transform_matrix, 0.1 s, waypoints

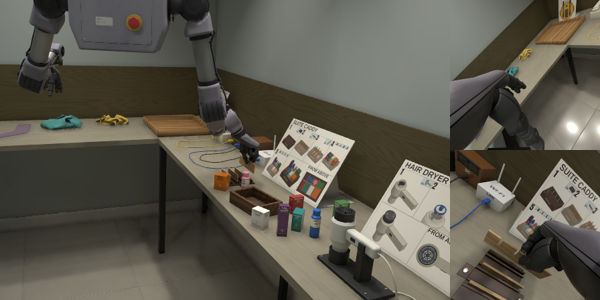R 399 -471 91, 0 0 -100, 34 -94 0, 0, tips 14 42 124, 21 55 125, 5 55 125, -11 40 60, -27 38 55. L 593 425 327, 0 0 -100, -100 0 0, 96, tips 15 12 123, 26 -105 124, 5 -106 125, -16 -106 122, -40 -102 103. Base. Camera -1449 -273 668, 96 -5 -28, -4 -100 5
right matrix: 0.941 0.340 -0.001 0.399 0.340 -0.941 0.000 -0.471 -0.001 0.000 -1.000 0.091; gripper: 0.000; thumb: 0.014 0.042 0.124; index: 0.021 0.055 0.125; middle: 0.005 0.055 0.125; ring: -0.011 0.040 0.060; little: -0.027 0.038 0.055
left matrix: 0.000 -1.000 0.000 0.593 -1.000 0.000 -0.001 0.425 0.001 0.000 -1.000 0.327; gripper: 0.096; thumb: 0.015 0.012 0.123; index: 0.026 -0.105 0.124; middle: 0.005 -0.106 0.125; ring: -0.016 -0.106 0.122; little: -0.040 -0.102 0.103
base: 0.000 0.000 0.000

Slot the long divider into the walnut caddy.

right matrix: 0.943 0.332 -0.002 0.400 0.332 -0.943 0.000 -0.471 -0.002 -0.001 -1.000 0.092; thumb: 0.020 0.076 0.106; index: 0.020 0.037 0.116; middle: 0.005 0.038 0.115; ring: -0.011 0.040 0.059
left matrix: 0.000 -1.000 0.000 0.593 -1.000 0.000 0.000 0.425 0.000 0.000 -1.000 0.327
